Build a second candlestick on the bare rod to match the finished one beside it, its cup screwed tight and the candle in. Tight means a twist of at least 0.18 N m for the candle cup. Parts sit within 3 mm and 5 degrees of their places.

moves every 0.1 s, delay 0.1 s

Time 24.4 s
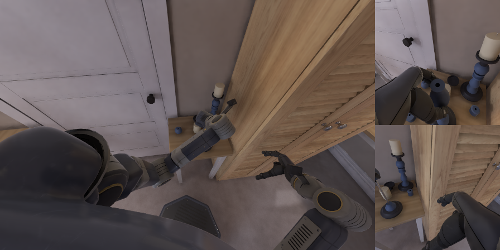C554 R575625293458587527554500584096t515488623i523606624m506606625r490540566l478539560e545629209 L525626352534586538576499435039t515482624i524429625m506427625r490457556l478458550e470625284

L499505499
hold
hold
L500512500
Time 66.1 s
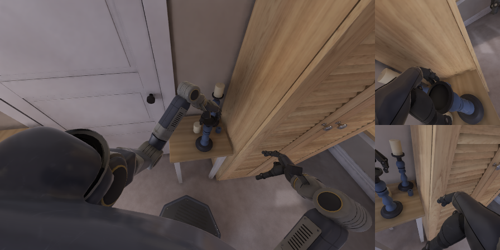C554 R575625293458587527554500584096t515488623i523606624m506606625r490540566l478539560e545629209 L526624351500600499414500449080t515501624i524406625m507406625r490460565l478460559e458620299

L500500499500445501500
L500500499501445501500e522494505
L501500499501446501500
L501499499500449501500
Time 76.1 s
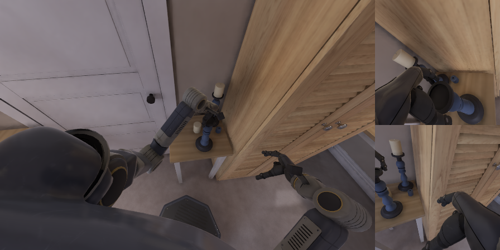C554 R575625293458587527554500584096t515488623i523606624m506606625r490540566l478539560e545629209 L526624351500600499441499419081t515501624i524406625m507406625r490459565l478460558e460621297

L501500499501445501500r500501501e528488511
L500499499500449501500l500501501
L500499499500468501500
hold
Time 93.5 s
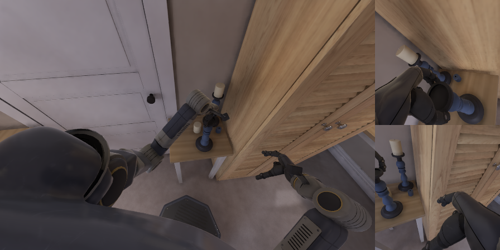C554 R575625293458587527554500584096t515488623i523606624m506606625r490540566l478539560e545629210 L527625351499600500434500425066t515494624i524413625m506412625r490460559l479461554e458620298

L500500499500549500500
L500500499499549500500m500504500r500499498l500499499
L500500499499549500500
L501500499499549500500
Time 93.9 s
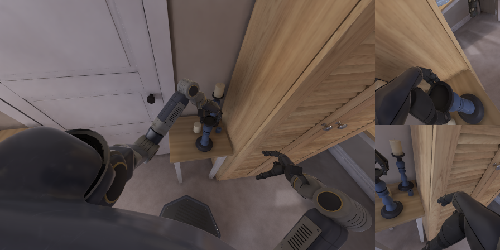C554 R575625293458587527554500584096t515488623i523606624m506606625r490540566l478539560e545629210 L526624351499600500401499488066t516494625i524413625m506413625r490458557l479459552e454615307

L501500498500549500500
L501500498500548500500
L501500498499545500500
L501500498499529500500
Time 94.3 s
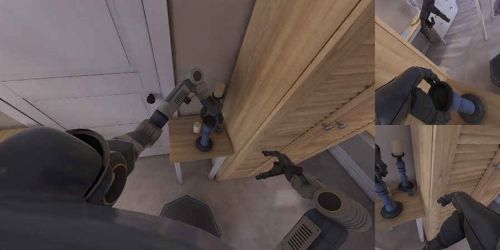C554 R575625293458587527554500584096t515488623i523606624m506606625r490540566l478539560e545629209 L526624351500600501413500550066t517494625i524413625m506413625r490458556l478459551e458603319

hold
L500500497500502501500
Lt497487499i499505500m501503499r499499499l500499499
L501500498t498490500i499503501
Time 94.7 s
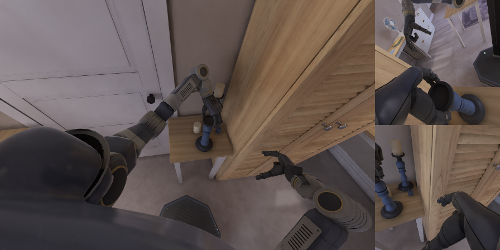C554 R575625293458587527554500584096t515488623i523606624m506606625r490540566l478539560e545629209 L526624351501600500435501576066t517494625i524413625m506413626r490458556l478459551e462598323

Lt500497500i500501500m500501500r500499500l500500501
L501500499500499501500t501501500i500499500m499500500r501501501l500501501
L501500499500497501500t501502500i500498499m499498500
L501500498500494501500t500503500i500497500m500496500
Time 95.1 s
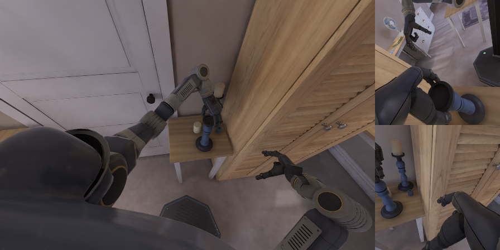C554 R575625293458587527554500584096t515488623i523606624m506606625r490540566l478539560e545629209 L526624351501600500434500575069t517496624i525412625m506412625r491458556l478459552e462597323

L500500498500488500500t500504500i500496500m500495500
L499500498500479500500t499505500i500494500m500495500r499501502l500500502
L498500498500467501500t498504500i499496500m500497500r499501506l500500503
L499499499500457501500t498501500l501501503
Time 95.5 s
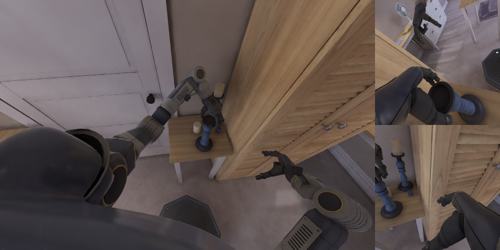C554 R575625293458587527554500584096t515488623i523606624m506606625r490540566l478539560e545629209 L526625351500600500417500556080t517501624i524406625m506407625r490459558l478459553e459602320

L499499499500453500500l501503504
L500499499500453500500r500500502l501502504
L500500499500452500500r500500502
L499500499501452500500r500500502
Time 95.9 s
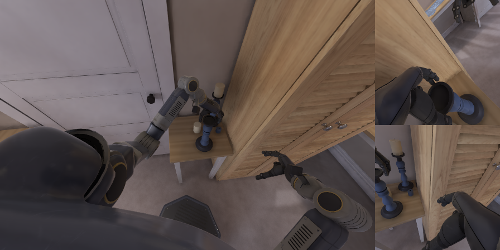C554 R575625293458587527554500584096t515488623i523606624m506606625r490540566l478539560e545629209 L527625351499600500401499489081t515501624i524405625m506406625r490459563l479461558e454613309

L499500499501453500500r500500502l500500501e502513480
L500500499500453500500l500500501
L501500498500452500500
L501500498500452501500r500500501
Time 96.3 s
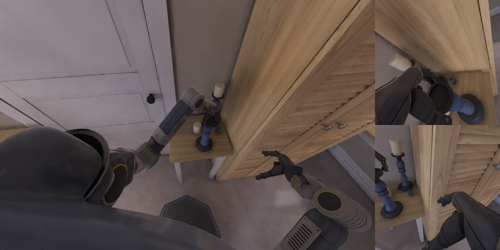C554 R575625293458587527554500584096t515488623i523606624m506606625r490540566l478539560e545629209 L526625352500600500433500426081t515501624i524405625m506406625r490459565l478461559e455620299

L500500499500452501500
L500500499500452501500
L500500499500452501500
L500500499500456501500
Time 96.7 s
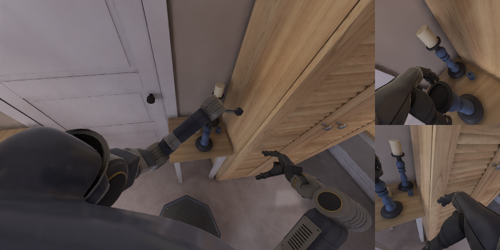C554 R575625293458587527554500584096t515488623i523606624m506606625r490540566l478539560e545629209 L526625352501600500490500401081t515501624i524405625m506406625r490459566l478461559e465619299

L500499499500472501500
hold
hold
hold
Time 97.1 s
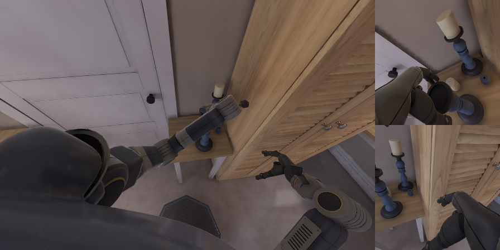C554 R575625293458587527554500584096t515488623i523606624m506606625r490540566l478539560e545629209 L526625352500600500532500405081t515501624i524405625m506406625r490459566l478461559e473615301

L499500498t500495500i500506500m501505500
L500500498500501500500
L500500499500502500500t500495500i500506500m500505500
L499499500500502500500t500495500i500506500m500505500
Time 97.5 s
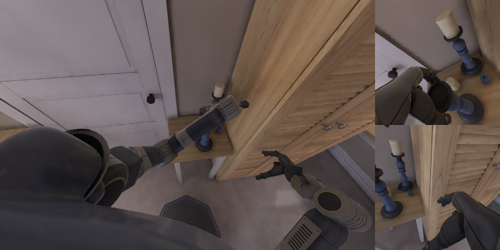C554 R575625293458587527554500584096t515488623i523606624m506606625r490540566l478539560e545629209 L526625351500600500532500405073t515498624i523410625m507409625r490459566l478461559e473615301

L499499499500503500500t500495500i500506500m499500500e496499503
L499499499500505500500t500495500i500501500m500499500
L499499499500512500500t500497500i500503500m500502499
L499499499500521500500t500492500i500505500m500505499r500500498l500499498
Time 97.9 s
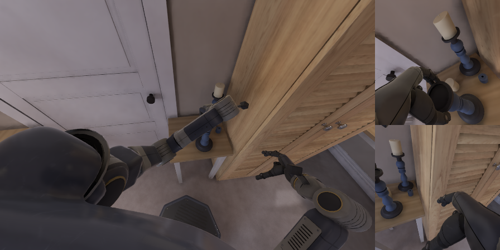C554 R575625293458587527554500584096t515488623i523606624m506606625r490540566l478539560e545629209 L526625351500600500524500403068t516494624i524412625m506410625r490459566l478461559e472616302

L499500499500533500500t500489500i500508500m500507499r500500497l501499497
L499500499500543499500m500506500
L499499498500547499500t500487500i500508500m500506500r500500497l501499498
L499499498500547500500r500500497l500500498
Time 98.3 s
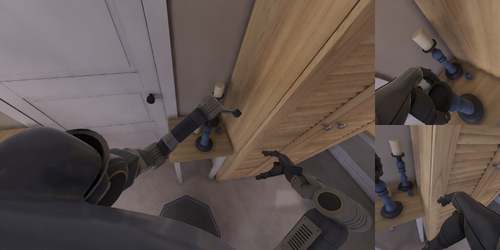C554 R575625293458587527554500584096t515488623i523606624m506606625r490540566l478539560e545629209 L526625351500600500471500404066t516494624i524413625m506412625r490459563l479460556e463619299

L499500498500548500500t500488500l500500498
L500500499500548500500i499508500r500500497l500500498e483494511
L500499499500548500500
L499499499499548500500r500499497l500499498
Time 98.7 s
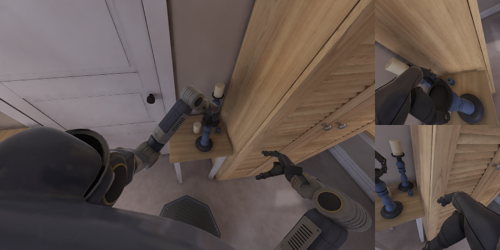C554 R575625293458587527554500584096t515488623i523606624m506606625r490540566l478539560e545629209 L526625351499600500415499447066t515494625i524414625m506413625r490460560l479460554e455619300

L499499499499548500500
L500499499500547499500
L500499499500547499500r500499498l500499498
L500499499500548500500
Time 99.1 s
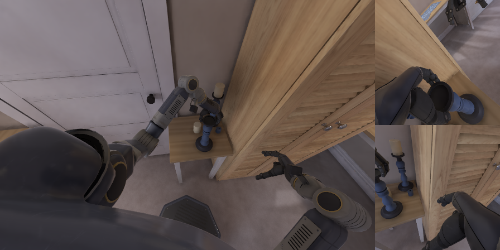C554 R575625293458587527554500584096t515488623i523606624m506606625r490540566l478539560e545629209 L526625351500600500401500516066t516494625i524414625m506413625r490459558l479459552e453612310

L500499499500548500500
L500499499500545500500
L501499499500528500500
hold
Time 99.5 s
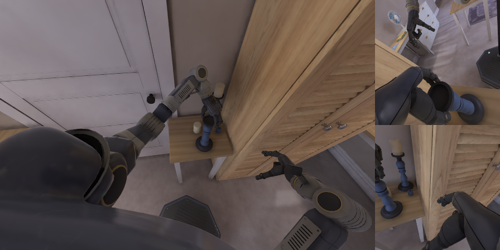C554 R575625293458587527554500584096t515488623i523606624m506606625r490540566l478539560e545629209 L526625351500600500433500574066t516494625i524414625m506413625r490458556l478458551e460599322

hold
L500499499500500500500
hold
hold
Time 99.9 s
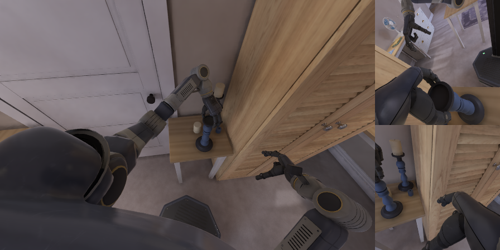C554 R575625293458587527554500584096t515488623i523606624m506606625r490540566l478539560e545629209 L526625351500600500435500576066t517494625i524414625m506413625r490458556l478458551e462597323

R492509509501500501500t500504501i500493501m500496500 Lt498490500i500505500m500503500r500499500
R483519520503500502500t500512501i500485501m500488500 L501500498501498500500t499497500i500502500m500501500
R476525527503499502500i501486501m500488500 L500500498501497500500t500501500i500499500m500499500r500501500
R473528532503499502500t500512500i501496500m500488500 L500500499500495500500t500502500i500497500m500498500r500501500
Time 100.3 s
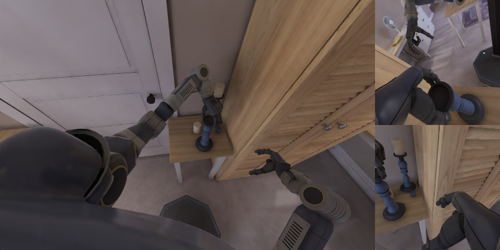C554 R570630299457585528554499584085t515496624i523594626m506598625r490540566l478539560e545628205 L526625351500600500434500575067t516496625i524414625m506413625r490457556l478458551e461598323

R474531535504500502500t500505500i500497500m500495500 L500500499499488500500t501502500i500496500m500496500
R475532535504500502500t500502500i500501500m501500500 L500500499500479500500t501503500i500495500m500495500
R476531534504500502500t500507501i500496500m500498500r500500499l501500499 L499499499500467500500t500505500i500494500m500495500r500500503l500501503
R477531535504499502500t500502500i500498500 L499499499500457500500t499504500r500501503
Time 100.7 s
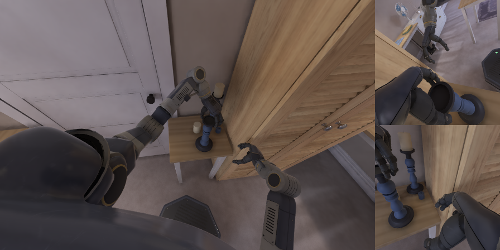C554 R560642312454583531553498585073t515503624i524591626m506591625r490540566l478539560e547628204 L526625351500600500422500562074t517498625i524410625m506409625r490458556l478458551e459601320

R477532535503499502500t500506500m500497500 L499499499500453500500t499501500m500498500r500501507l501502506
R477531536503500503500t500498500i500501500m501500500 L500500499500453500500t499499500l500501503
R476530534504500503500i500500499m500499500 L500500499500453500500
R475529532504500502500i500500499 L500500499500453500500r500500502l500500502e498517477
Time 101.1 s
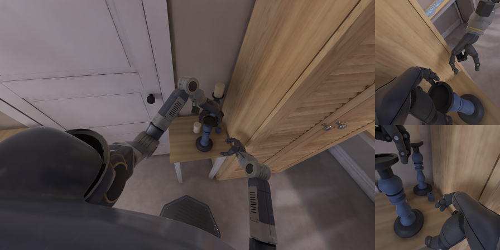C554 R549658330449579534552496585068t515507625i524589626m507589625r490540566l479539559e550629211 L526625351500600500400500490081t516501625i524405625m506406625r490460563l478460556e454613309

R472529532504500502500i500499500 L500499498500453500500r500500502
R470529531504500503500i500500501 L500499499500453501500
R470528527504499503500 L500500499500453501500l501501502
R472526522504499502500 L501500499500453501500r500500501
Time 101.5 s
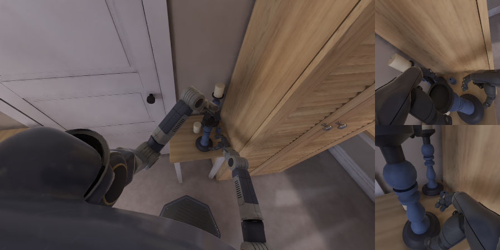C554 R538669342446576537551494586069t515505625i524589625m506588625r490540566l479539559e551630222 L526625351500600499425500434081t516501625i524405625m506406625r490460565l478460558e455619300

R476522515 L501500498500453501500
R482519509m500501500 L500500498501456501500
R490514505 L500500499501472501500
R496510502
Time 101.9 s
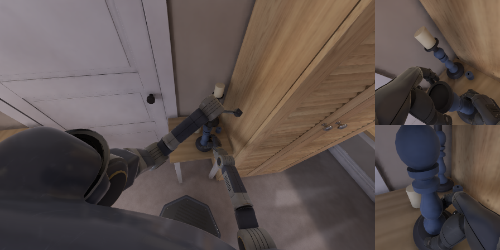C554 R527679349445573539550492586069t515505625i524589626m506588625r490540566l479539559e551629230 L526625351500600500485500401081t516501625i524405625m506406625r490460566l479461559e463619299

R499507501 L500500499500498500500
R499508500
R499508499t500502500m499499501
Rt500507500i500498500m499497501r500500498l500500499
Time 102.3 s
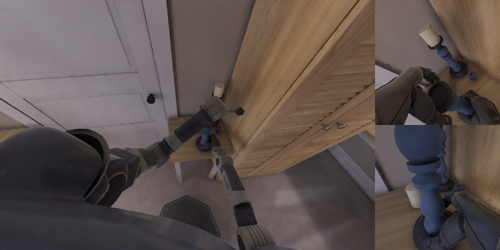C554 R526681351445573541551491586069t516504625i524589626m507588624r490540566l479539559e550629233 L526625352501600501495501400081t516501625i524405625m506406625r490460566l479461559e465619300

Rt499511500i500496500m499495501r500500497l500500497
Rt499511500r500500497
Rt499509500i500499500m498496501r500500497l501501497
Rt499506500i500501500m498497501r500500497
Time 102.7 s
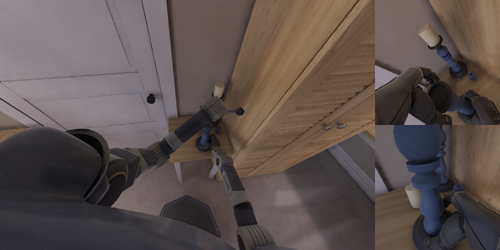C553 R527682352445573541551490585067t517504625i524585626m508587624r490540563l479539557e550629233 L526625352500600500494500400081t516501625i524405625m506406625r490460566l479461559e465619300

Rt499504500i500503500m498498501l500501498
Rt499503500m498499501r500501498 L499499501
Rt499502500i500502500r500501500
Ri500502500m498500501r500501501l500500501
Ri500501500m498501501r500500502l501499502
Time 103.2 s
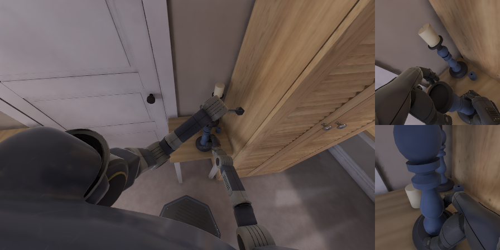C553 R527682352445573541551490585068t517504625i524588626m508587624r490540560l478540554e550629233 L526625352500600500494500400081t516501625i524405625m506406625r490460566l479461559e465618300

Rr500500502
Rt499504500i500499500m498500501 Lt499495500i500506500m500505500
L500500500500501500500
Rr500500499 Lt500496500i500506500m500505500
Rm498498501 L499499500500502500500t500496500i500506500m500505500
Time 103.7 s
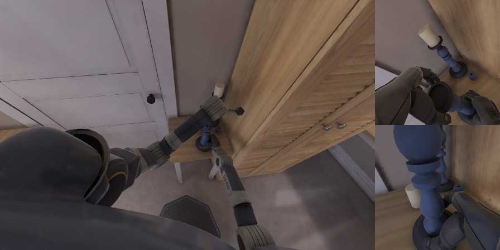C553 R527682352445573541551490585069t517504624i524588626m508587624r490541562l479539556e550629233 L526625352500600500493500400072t515497625i524411625m506410625r490460566l479461559e465618300

Rt499503500m498499501 L499499500500503500500t500496500i500506500m500505500
Rr500500501 L499500500500503500500t500499500i499501500m500501500
Rt499502500l500500501 L499500500500508500500t500496500i499502500m500501500
Rm498502501 L500499499500516500500t500491500i499504500m500503499r500500497l500499498
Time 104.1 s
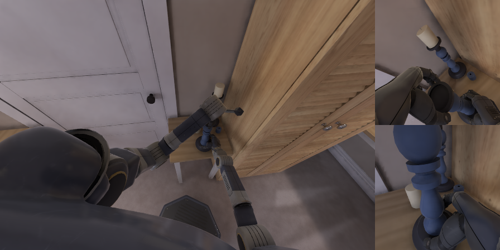C554 R527682351445573541551490585069t516503624i524588626m508587624r490540562l479539556e550629232 L526625352500600500489500401069t515496624i524413625m506412625r490460566l479461559e464619300

Rr500500501l500500501 L500500499500528500500t500488500i500507500m500505499l500500497e484503499
Rr500500501l500500501 L499500500499541500500e479502500
R498507498r500500501 L499500500499548500500t500488500i500508500m500507500r500500497l501500497e480499503
Ri500501499 L499500500500551500500
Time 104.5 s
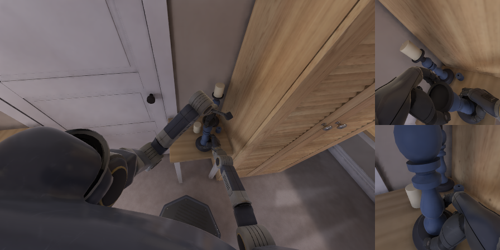C554 R527682352445573541551490586069t516504624i524588626m508587624r490540563l479539557e550629233 L526625352499600499443499418066t515494624i524413625m506413625r490460563l479461557e458620300

Rr500500501l500500501 L499500500500551500500r500500497l501499498
L499501500500551499500r500500497l500500498
L499501500499551499500
Ri500499500 L499501500499552500500r499499497l500500498
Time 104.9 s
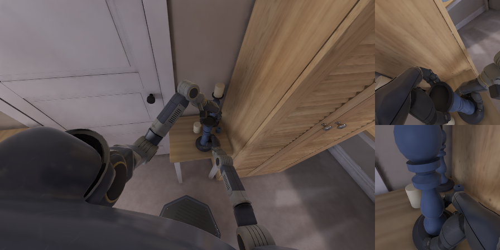C553 R527682352445573541551490586069t516504624i524589625m508587624r490540564l478539558e551629233 L526625352500600501402500481066t515494624i524414625m506413625r491460560l479461554e453616305

L499501500500546500500
L499500500500535500500
L500500500499529500500t500488499i499507500m500506499r500499499l500499499
L500501500499527500500
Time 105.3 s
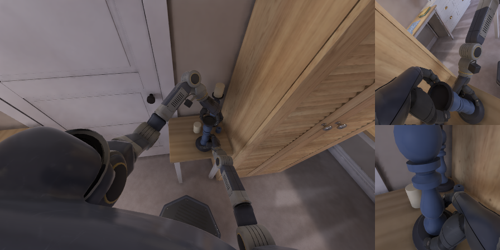C554 R527682352445573541551490585069t517504624i524588625m508587624r490540565l478539558e551629233 L526625352500600501407500537060t516491625i524417625m506416625r490459557l479461552e455607316

L500501500500526500500r500499499
L500500500500526501500r500499499l500499500
L500500500500520501500
L500500500500509500500
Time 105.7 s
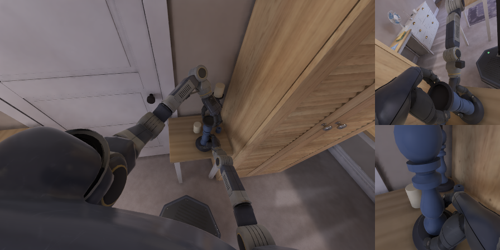C554 R527682352445573541551490585069t516504624i524588625m508587624r490540565l479539558e551629233 L526625352500600500429500570059t516491624i524417625m506417625r490458556l479459551e460599323

hold
hold
Lt498491500i500505500m500504500
L500500500500499500500t499497500i500502500m500501500
L500500500500497500500t500501500i500499500m500499500
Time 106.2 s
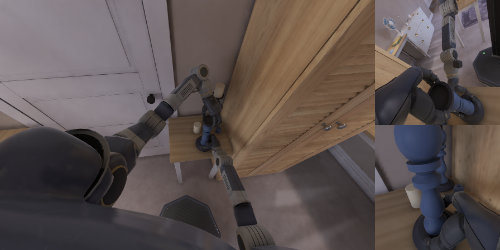C554 R527682351445573541551490585069t517504624i524588625m508587624r490540565l479539558e550629233 L526625352500600500435500576059t517491624i524417625m506416625r490457556l479459551e461597323

L500500500500495500500t500502500i500498500m500498500
L500500500500488500500t500503500i500497500m500497500
L501500500500479500500t500504500i500496500m500496500
L500500500500466500500t500509500i499490500m500492500r500502504l500501504e482522484
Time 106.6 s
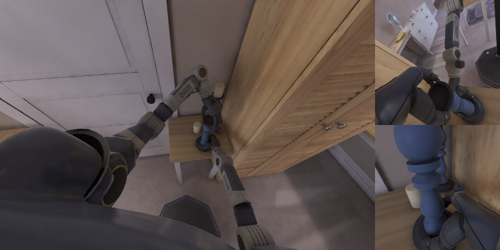C554 R527682351445573541551490586069t517504624i524588625m508587624r490540565l479539558e550629233 L526625352500600500430500572064t516493625i524415626m506415625r490457556l479459551e460599322

L499500500500455500500t499507500r500501504l500501503
L499500499500451500500t499503500i499495500m501495500r500502507l500502506
L500500499500450500500r500501506
L501500499500450500500r500501505l500501504
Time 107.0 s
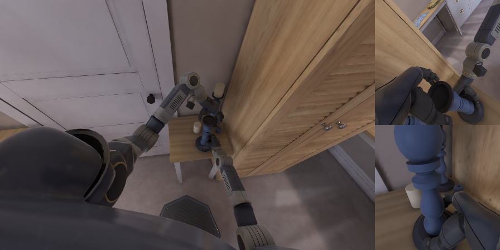C554 R527681351445573541551490586069t517504624i524588625m508587624r490540565l479539558e551629232 L526625352500600500403500524081t516502625i524405626m506407625r490459560l479460554e453610313

L500500499500450500500
L500500499500450500500
L500501499500450501500r500500501
L501501499500450501500
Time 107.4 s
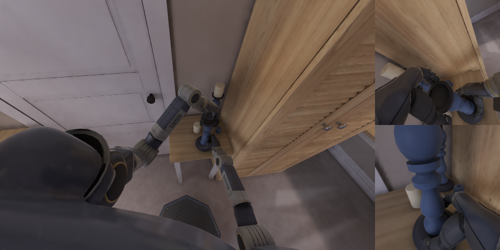C554 R527681352445573541551490586069t517504624i524588625m508587624r490540565l479539558e551629233 L526625352500600500413500450080t515501625i523405626m507406625r490460565l479461559e454619301

L502501499500450501500
L501501500500450501500
L500501500500454501500
L500500500501471501500
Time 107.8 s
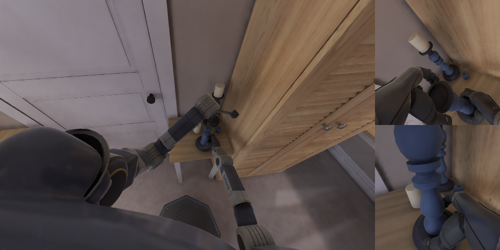C553 R527682352445573541551490586069t517504624i524588625m508587624r490540565l479539558e550629233 L526625352501600500481500402080t515501625i523405626m507406625r490460566l479461559e462619300

hold
hold
hold
L500500499499500500500
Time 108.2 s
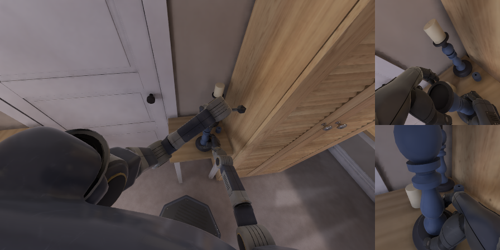C554 R526681352445573541551490586069t517504624i524588625m508587624r490540565l479539558e550629233 L526625352500600501506501400080t515501625i523405626m507406625r490460566l479461559e467618301

Lt500497500i500503500m500504500
L500500500t500496500i500504500m500505500
L500501500500501500500i500504500m500505500
L500500500500502500500t499496500i500504500m500505500
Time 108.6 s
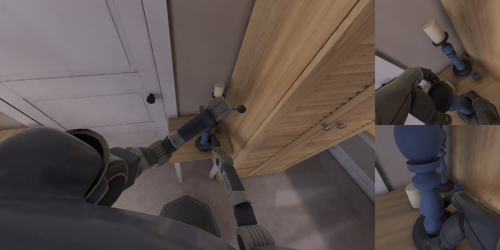C554 R527681352445573541551490586069t517504624i524588625m508587624r490540565l479539558e550629233 L526625352500600500506500400075t516498625i523408626m507409625r490460566l479461559e467617301

L500500500500502500500t499496500i500504500m500505500
L500500500500503500500t500496500i500504500m499500500
L500500500500505500500t500501500i500504500m500499500e494499502
L500500500500512500500t500501500i500499500m500501500
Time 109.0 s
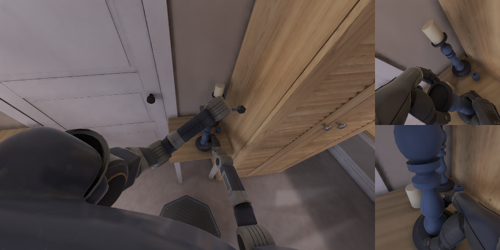C554 R527681352445573541551490586069t517504624i524588625m508587624r490540565l479539558e550629233 L526625352500600500503500400068t515495625i523412626m506412625r490460566l479461559e467618301

L499500500500521500500t500493500i500502500m500505500r500500499
L499500499500531500500t500485500i500505500m500508499r500500497l500500498
L500500500500538500500t500481499i500509500m500509499l501500497
L499500500500542500500t500483499r500500497
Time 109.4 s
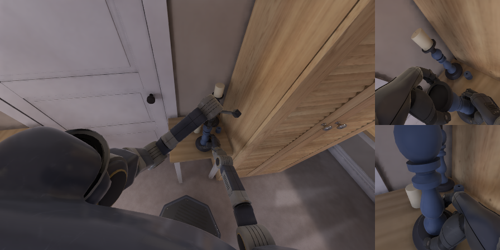C554 R527682352445573541551490586069t517504624i524588625m508587624r490540565l479539558e550629233 L526625352500600500473500404067t516494625i523412626m506413626r490460565l479461559e461619300

L499499500500543499500t500482499i500509500m500509499r500500497l501499497
L499499500500542499500i499509500
L500499500500542500500r500500497l500500498
L500499500500543500500t498482499r500499497l500500498
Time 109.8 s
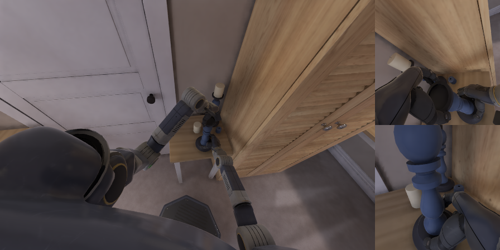C554 R527682352445573541551490586069t517504624i524588625m508587624r490540565l479539558e551629233 L526626352500600500421500439066t517494625i524413626m506413625r490460561l480460555e454619301

L500499500500542499500
L500499500500536499500r500499497l500499498
L500499500500530500500e499484520
L500499500500527500500t495482499m501508499r500499498
